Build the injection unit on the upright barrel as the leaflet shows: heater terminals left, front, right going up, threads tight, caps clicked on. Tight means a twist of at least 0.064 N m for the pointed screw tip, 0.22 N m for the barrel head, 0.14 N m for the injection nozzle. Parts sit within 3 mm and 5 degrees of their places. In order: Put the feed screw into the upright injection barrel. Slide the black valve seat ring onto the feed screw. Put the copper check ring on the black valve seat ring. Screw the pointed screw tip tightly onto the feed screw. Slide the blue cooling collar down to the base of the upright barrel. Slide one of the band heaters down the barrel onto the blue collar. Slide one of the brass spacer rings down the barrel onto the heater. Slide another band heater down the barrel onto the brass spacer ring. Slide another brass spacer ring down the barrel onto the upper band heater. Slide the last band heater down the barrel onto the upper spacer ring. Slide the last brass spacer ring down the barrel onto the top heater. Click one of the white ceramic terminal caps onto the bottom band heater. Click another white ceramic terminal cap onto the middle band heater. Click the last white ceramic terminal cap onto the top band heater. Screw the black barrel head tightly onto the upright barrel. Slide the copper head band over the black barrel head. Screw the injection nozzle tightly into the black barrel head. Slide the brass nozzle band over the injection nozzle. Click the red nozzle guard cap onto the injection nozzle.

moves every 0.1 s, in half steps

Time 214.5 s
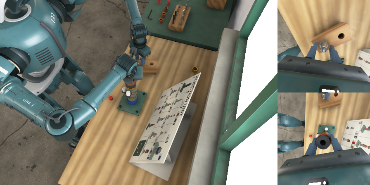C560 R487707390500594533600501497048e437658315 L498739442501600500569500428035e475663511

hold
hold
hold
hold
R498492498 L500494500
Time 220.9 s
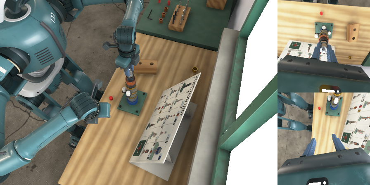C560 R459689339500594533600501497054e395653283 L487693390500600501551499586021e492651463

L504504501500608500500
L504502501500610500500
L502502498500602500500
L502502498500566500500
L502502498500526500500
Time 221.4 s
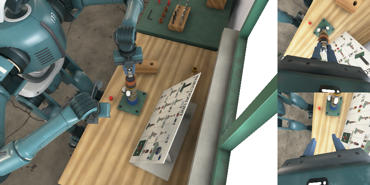C560 R460689339500594533600501497054e395653283 L487693390501600501600499508021e492652463

hold
hold
L500500500
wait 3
L500500500500500500515
L500500500500500500508
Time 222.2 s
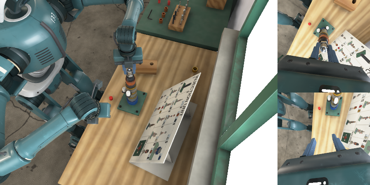C560 R460689339500594533600501497054e395653283 L487693390501600500600499506031e492652464

hold
hold
L500502500500484500500
L500502500500444500500
L500502500500410500500
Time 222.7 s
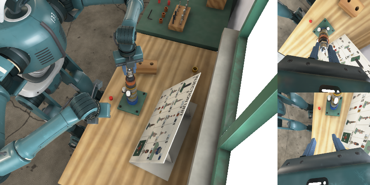C560 R460689339500594533600501497054e395653283 L487693390501600501597499523029e492652464

L500500500500396500500
L500500498500394500500
L500500498500392500500
L500500498500392500500
L500500500500392500500
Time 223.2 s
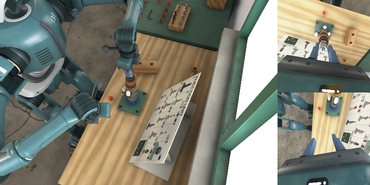C560 R460689339500594533600501497054e395653283 L487693390500600501536499593029e492651463

L500500500500394500500
L500500500500394500500
L500500500500394500500
L500500500500394500500e500492502
L500500500500392500500
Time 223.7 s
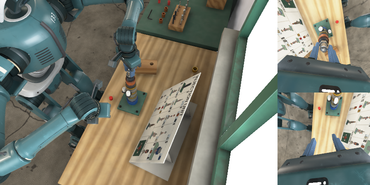C560 R460689339500594533600501497054e395653283 L486693390499600501435499576029e492650463

L500500500500392500500
L500502500500394500500
L502500500500394500500
L502500500500392500500
L500500500500392500500
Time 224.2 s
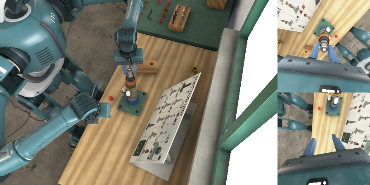C560 R460689339500594533600501497054e395653283 L486693390499600500400499498029e492649464

L500500500500392500500
L500500500500392498500
L500500500500392498500e499490504
L498500500500392500500
L500500500500394500500
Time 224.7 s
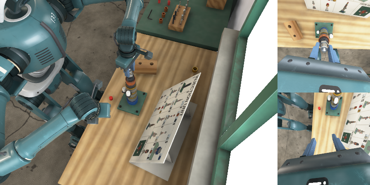C560 R460689339500594533600501497054e395653283 L486693389500600499455499411029e492648464

L500500500500394500500
L498500500500392500500
L498500500500392500500
L500500500500392500500
L500500500500394500500e498484500
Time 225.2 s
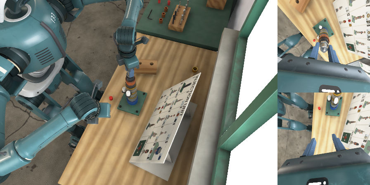C560 R460689339500594533600501497054e395653283 L487693389501600500548499412029e492647464

L500498500500394500500
L500498500500392500500
L498500500500408500500
L500502500500448500500
hold
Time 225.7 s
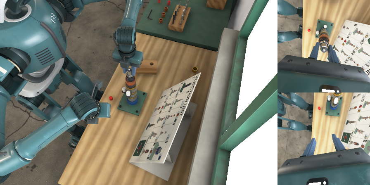C560 R460689339500594533600501497054e395653283 L487693389501600500594499466029e491644464

L500500500
hold
L500500500500500500471
hold
hold
hold
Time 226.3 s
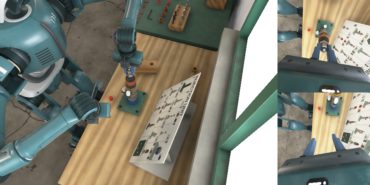C560 R460689339500594533600501497054e395653283 L487693389501600500594499466021e492644464

L498500500500518500500
L500500500500558500500
L500500500500592502500
L500500500500604500500
L500502500500606500500
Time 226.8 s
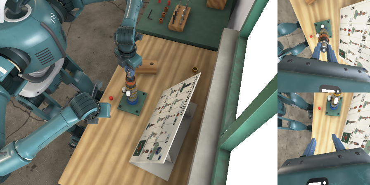C560 R460689339500594533600501497054e395653283 L487693389501600500562499421021e492645464

L500502500500608500500
L500502500500606500500
L500502500500608500500
L500502500500608500500
L500502500500608500500
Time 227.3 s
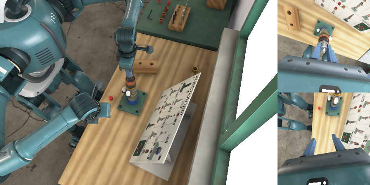C560 R460689339500594533600501497054e395653283 L486693389500600499469499405021e492648464

L500502500500608500500
L500502502500608500500
L500500502500608500500
L502500502500608500500
L502500502500608500500
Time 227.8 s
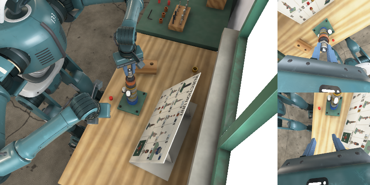C560 R460689339500594533600501497054e395653283 L486693389499600499404499473021e492649464

L502500500500608500500e500498500
L502500500500608500500
L500498502500606500500
L500498502500606500500
L500498502500608500500
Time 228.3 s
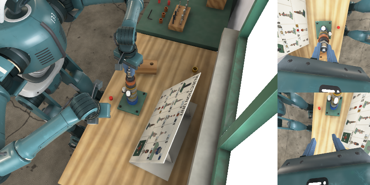C560 R460689339500594533600501497054e395653283 L486693390499600500424499565021e492650464

L500500502500608500500
L500500502500606500500
L500500502500606500500
L500500500500608500500
L500500500500606500500
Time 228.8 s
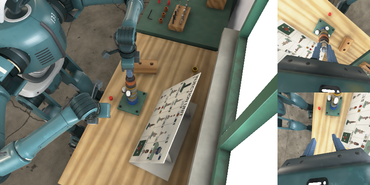C560 R460689339500594533600501497054e395653283 L487693390500600501513499599021e492651463

L502500500500606500500
L502500500500606500500
L502500500500608500500
L502500500500610500500
L502500500500608500500
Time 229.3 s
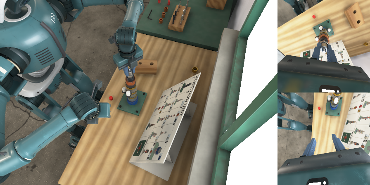C560 R460689339500594533600501497054e395653283 L487694390500600501585499553021e492653463

L500500500500590500500
L500500500500550500500
L500500500500516500500
hold
hold
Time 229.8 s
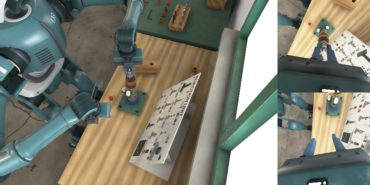C560 R460689339500594533600501497054e395653283 L487694389501600501600499504021e492653463

L500500500500500500514
L500500500500500500508
hold
hold
L500500500500484500500e500490502
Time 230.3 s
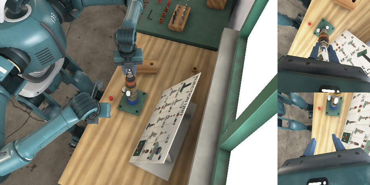C560 R460689339500594533600501497054e395653283 L487694389501600501600499504029e492653463

L500500500500444500500
L502500500500410500500
L502502500500394500500
L500500500500392500500
L500500502500394500500
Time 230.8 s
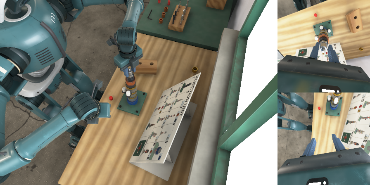C560 R460689339500594533600501497054e395653283 L487694390500600501569499572029e492651463

L500500502500396500500
L500500500500396500500
L500500500500394500500
L500500500500394500500
L500500502500394500500
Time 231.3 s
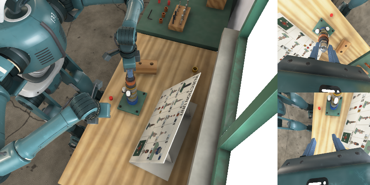C560 R460689339500594533600501497054e395653283 L487694390499600501490499600029e492651463

L498500502500392500500
L498500500500392500500
L500500500500394500500
L500500500500394500500
L500500500500394500500
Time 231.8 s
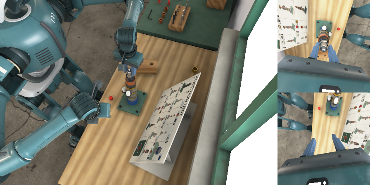C560 R460689339500594533600501497054e395653283 L486694390499600500412499548029e492651464

L500498500500394500500e500490502
L502498498500392500500
L500500498500392500500
L500502500500392500500
L500500500500396500500
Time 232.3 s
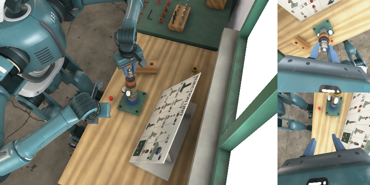C560 R460689339500594533600501497054e395653283 L486694389499600499416499445029e492649464

L500498500500394500500
L500498500502394500500
L500500500502392500500e498486498
L498502500500392500500
L498500500500394500500
